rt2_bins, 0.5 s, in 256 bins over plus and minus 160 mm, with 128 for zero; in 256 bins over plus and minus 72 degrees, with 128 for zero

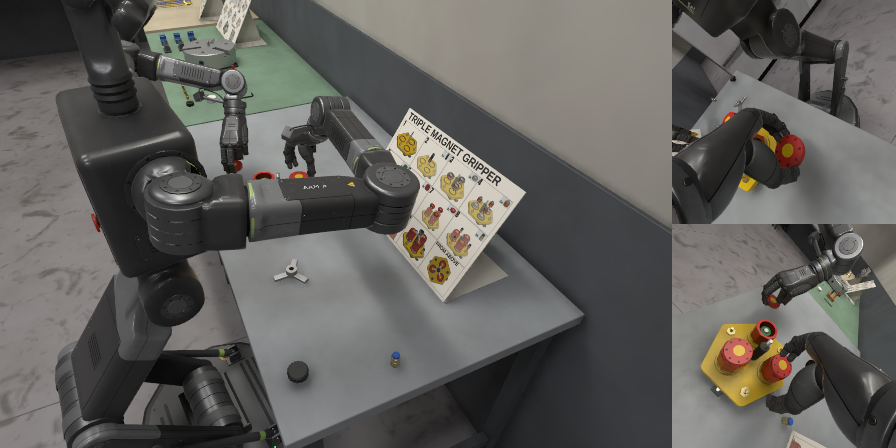R 373 93 974, 0 0 -100, -11 99 0, 65, tips 15 6 124, 24 86 125, 6 87 125, -10 40 65, -21 39 59. L 266 319 908, 0 0 -100, 53 85 0, 48, tips 15 -15 124, 24 -78 125, 6 -77 125, -9 -40 58, -21 -39 53. Base. Camera -58 -759 1597, 41 65 -65, 85 -53 0

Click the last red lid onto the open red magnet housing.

0 208 114 88 127 128 108 80 128 128 128 128 128 128 128 128 128 128 128 129 128 128 128 156 57 166 128 128 130 168 128 128 128 128 128 128 128 128 128 127 127 128 128 127 127 128 128 128
